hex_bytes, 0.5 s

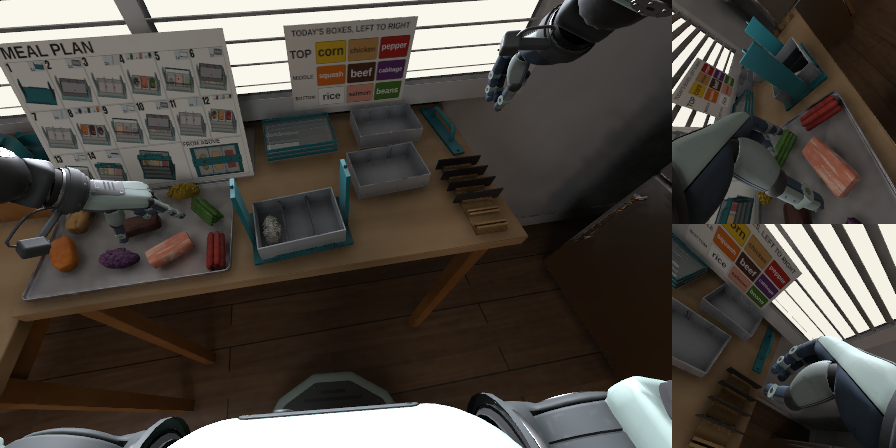R 268 267 435, 0 100 0, 4 0 100, 13, tips 13 27 104, 20 52 105, 5 52 106, -8 34 56. L -328 415 282, -3 100 4, -84 -1 -54, 60, tips 13 10 103, 13 -87 104, 5 -37 62, -8 -34 55. Base. Head -4 55. Camera 502, 0 82 57, 100 0 0

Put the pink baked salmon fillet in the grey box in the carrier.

7FF7F77FA803807800D738008008008008008008008008008008008008068027FC7F98007FA4268008008008008008008008008008008008009635C0959800800
